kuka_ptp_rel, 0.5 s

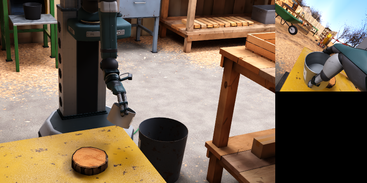R joints 8 58 107 -48 7, 683 -65 145, 44 2 -90, 88 -22 43, 96, tips 14 -8 124, 21 106 123, 4 100 127. Torso joints 486. Camera 2002 -635 875, -83 39 -40, 41 91 6

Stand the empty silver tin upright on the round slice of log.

PTP_REL {A1 7.92, A2 6.30, A3 -19.15, A4 16.41, A5 21.70}
GRIP(81.2)
SET_thumb({thumb_x 1.4, thumb_y 0.1, thumb_z 0.0})
SET_index({index_x -1.2, index_y -0.2, index_z 0.1})
